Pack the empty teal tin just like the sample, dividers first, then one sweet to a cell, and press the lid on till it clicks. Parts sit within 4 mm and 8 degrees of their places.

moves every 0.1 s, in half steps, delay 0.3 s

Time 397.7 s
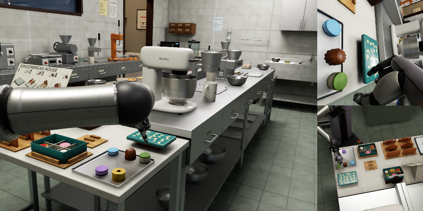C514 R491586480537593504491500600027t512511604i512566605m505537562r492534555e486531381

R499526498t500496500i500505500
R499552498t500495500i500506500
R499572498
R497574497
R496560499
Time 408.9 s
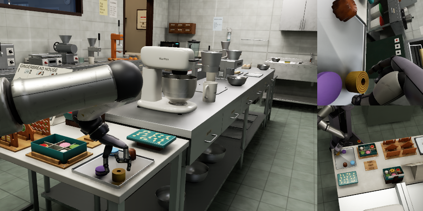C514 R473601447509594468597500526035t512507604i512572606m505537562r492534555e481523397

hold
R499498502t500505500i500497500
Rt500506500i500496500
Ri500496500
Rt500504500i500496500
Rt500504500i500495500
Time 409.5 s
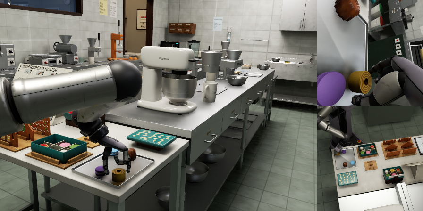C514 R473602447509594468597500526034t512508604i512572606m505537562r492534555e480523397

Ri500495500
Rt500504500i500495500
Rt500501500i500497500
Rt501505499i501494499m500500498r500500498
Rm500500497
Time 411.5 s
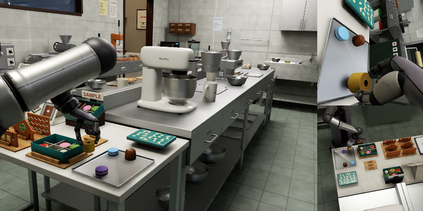C514 R444585464509594468597499526020t513517604i513562605m505537556r492535550e464512416

R366502570
R396512554
R433522534
R468526517
R487520509
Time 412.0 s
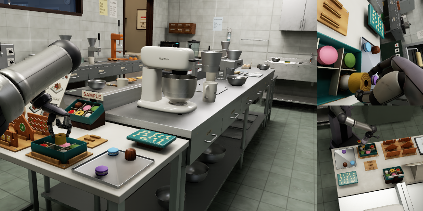C514 R415586479508594468597500525020t513517604i513562605m505537556r492535550e438515433

R493514504
R494508500
hold
hold
hold
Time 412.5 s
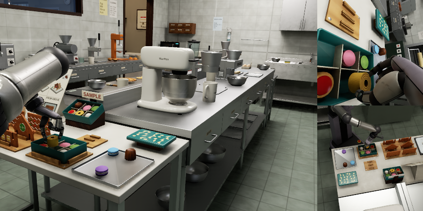C514 R409590483508594468597500525020t513517604i513562605m505537556r492535550e428520437

R500512500
R500524500
R499536502
R499536502
R498532499
R499526498
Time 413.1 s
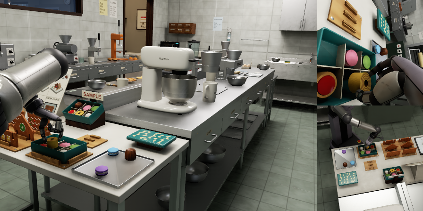C514 R408593483508595468597500525020t513517604i513562605m505537556r492535550e428521437

R499516498
R499510498
hold
hold
R499498498
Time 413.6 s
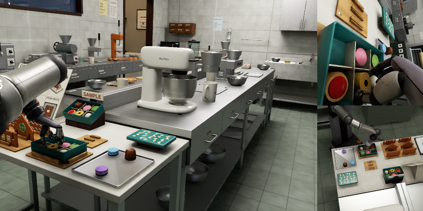C514 R408599483508595468597500525020t513517604i513562605m505537556r492535550e426525438

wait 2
Rt500503500
Rt500501500i500499500
Rt500499500i500501500
Rt500498500i500502500
hold
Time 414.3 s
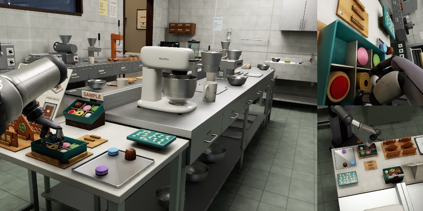C514 R408600483508595468597500525020t513517604i513562605m505537556r492535550e426525438

Ri500501500
R499496498
R499488498
R499476498t500499500m500500503r500499502
R497460497i500501500m500500504r500499503
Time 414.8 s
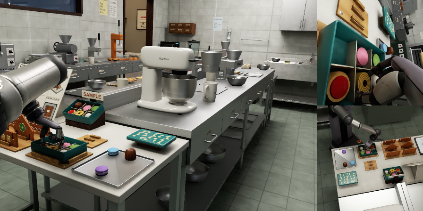C514 R408600483508595468597500525023t513515604i512564605m505537556r492535550e426525438

R503448497m500500504r500499504
R529434494508500500500m500500503r500500503
R565428492516500503500m500500503r500500502
R607440491525500506500e618450450
R639462488533500510500r500500501
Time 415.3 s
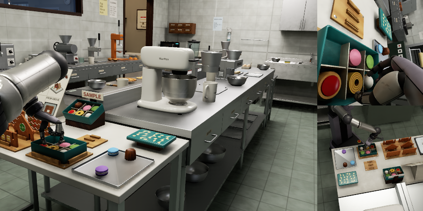C514 R409594483508595469597500525024t513514604i512565605m505536560r492534553e427522437

R655484486540500512500
R657494485544500513500
R656500482547500512500
R654504480547498512500
R657504479545498511500
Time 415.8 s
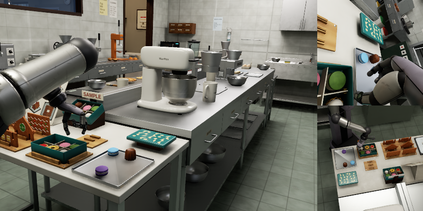C514 R433585482502599489597500525024t513514604i512565605m505536562r492534555e450513427

R653502477540498512500
R631500481533500510500
R601500485524500505500
R569500492516500503500
R547500496
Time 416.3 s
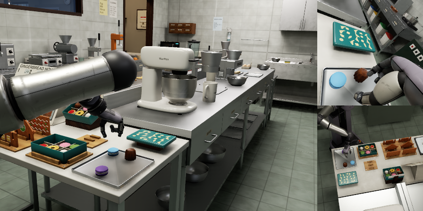C514 R466585480493598521596502526024t513514604i512565605m505536562r492534555e477518401

R530498499506500500500
R519498499
hold
R504498499
hold
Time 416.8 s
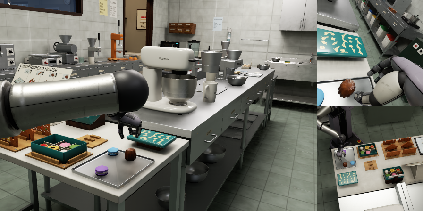C514 R479585479490595530596501527024t513514604i512565605m505536562r492534555e484527388

hold
hold
R496522513t500495500i500505500
R492546527t500493500i500507500
R492566533e481492555
R493570531
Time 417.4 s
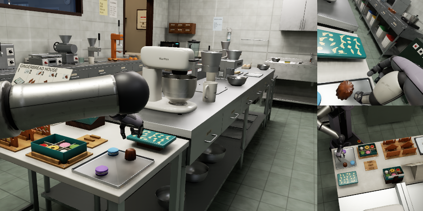C514 R480585479491595531596501527024t513514604i512565605m505536562r492534555e485527387

R494560519
R495546509
R496528501
R497518497
R496510499
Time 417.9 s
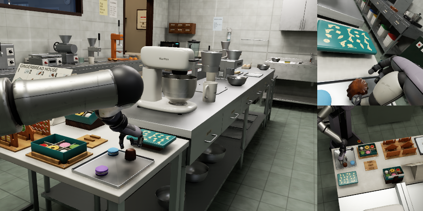C514 R479598485491595530596501527034t512507604i512572605m505536562r492534555e481526397

hold
hold
hold
Rt500506500i500495500
Ri500494500
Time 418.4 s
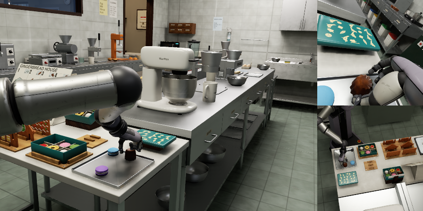C514 R479601485491595531596501527034t512507604i512572605m505536562r492534555e480527399

Rt500506500i500494500
Rt500504500i500495500
Rt500504500i500495500
Ri500495500
Rt500504500i500496500
Ri500496500
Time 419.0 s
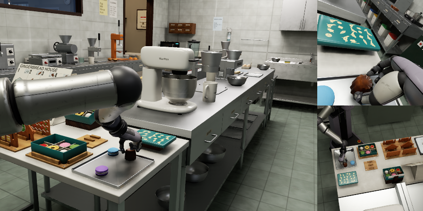C514 R479601485491595531596501527024t513514604i512565605m505536562r492534555e480527399

R498496499t500501500i500501500
R498482499t500503500i500496500
R496460499t500505499i501495499m500500497r500500498
R491428502i501493499
R478408504499502502500t500506499r500500497
R439418515m500500497
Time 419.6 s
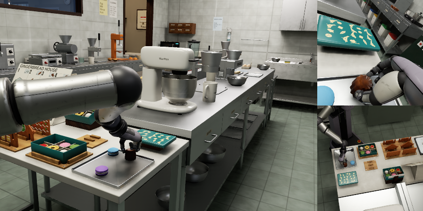C514 R479601485491595531596501527020t513516604i512562605m505536562r492534555e480526399

R396444527500502500500r500500498
R364472534500502500500m500500497r500500498
R354490533
R353496529500502500500
R356500526500504500500t501505499r500501499e425482584
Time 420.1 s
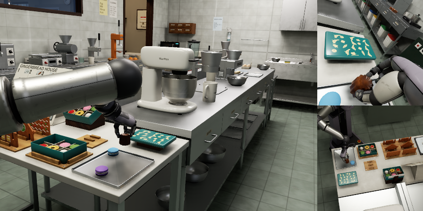C514 R471586487490595531597502526018t512517604i513560605m505537558r492534552e479521399

R355500525
R353498529
R351496528500502500500
R351494528
R354496527500502500500
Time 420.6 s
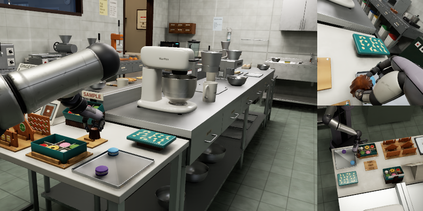C514 R442585493491595531597501523018t513517604i513560605m505536556r492535550e464515417

R367502527
R402512519501502502500
R440522511
R474524505
R487522500
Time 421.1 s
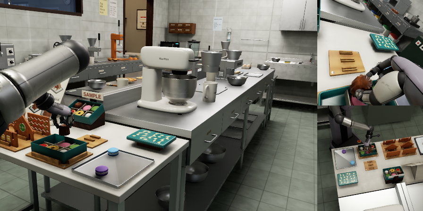C514 R412585499492595531598501522018t513517604i513560605m505536556r492535550e442515432

R494514500
R494508500
hold
R496500499
hold
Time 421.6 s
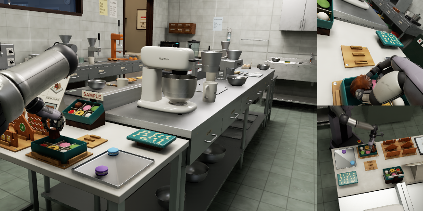C514 R404589501491595531598502521018t513517604i513560605m505536556r492535550e435518435

hold
R499510498
R500524500
R500536500
R500538500501500498500
R501534498
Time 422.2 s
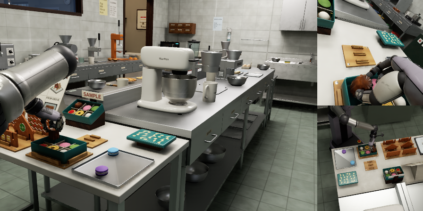C514 R403590501491595531598502521018t513517604i513560605m505536556r492535550e434519435

R501526498
R501516498
R499510496
hold
hold
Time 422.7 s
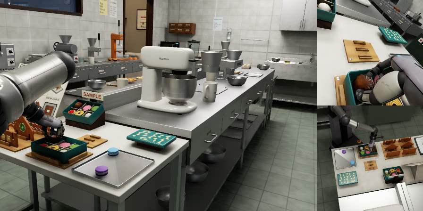C514 R404598501492595531598501521018t513517604i513560605m505536556r492535550e433523436

hold
R497498497
R495498496
hold
R495498496
hold
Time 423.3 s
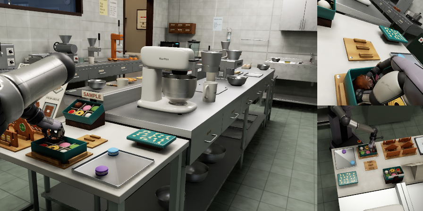C514 R404599501492595531598501521018t513517604i513560605m505536556r492535550e433523437

R497498497
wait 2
Rt500503500i500497500
Rt500499500i500499500
Rt500498500i500502500
Rt500498500i500502500
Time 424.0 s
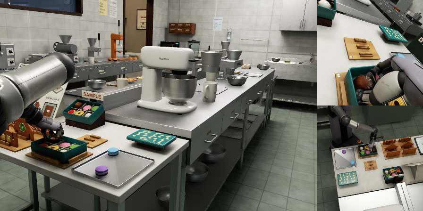C514 R403599501492595531598501521018t513517604i513560605m505536556r492535550e432523437

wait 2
R499492498i500501500m500500502r500500502
R499482498m500500504r500499503
R498470499i500502500m500500505r500499504
R498458499i500501500m500500504r500499503e512484493
R500456500r500500503
